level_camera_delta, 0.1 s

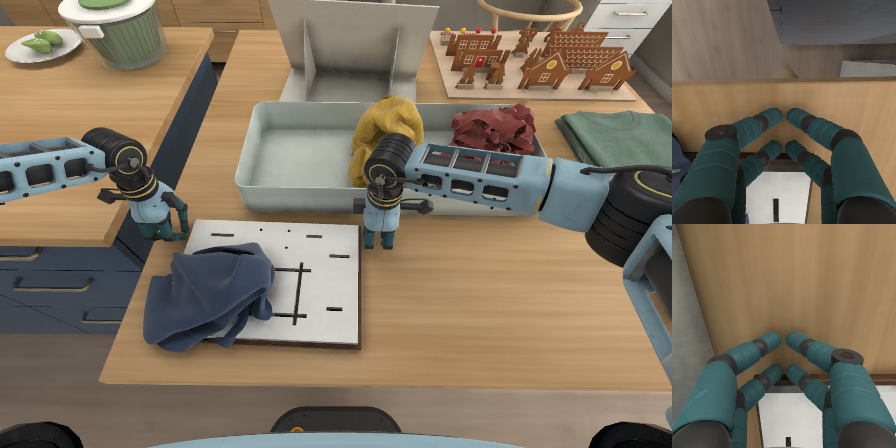R 85 561 353, 0 100 0, -4 0 -100, 3, tips 19 -10 131, 19 10 131, -19 10 131, -19 -9 131. L -349 562 371, 0 100 0, 4 0 100, 3, tips 19 10 131, 19 -9 131, -19 -10 131, -19 9 131. Base. Head 0 55. Camera 579, 0 82 57, 100 0 0

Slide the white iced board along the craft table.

R500500500500500500499t500501500i500500500m500500500r500500500 L507501499500500500501t500500501i500500500m500500500r500501500 B500500500 E499500
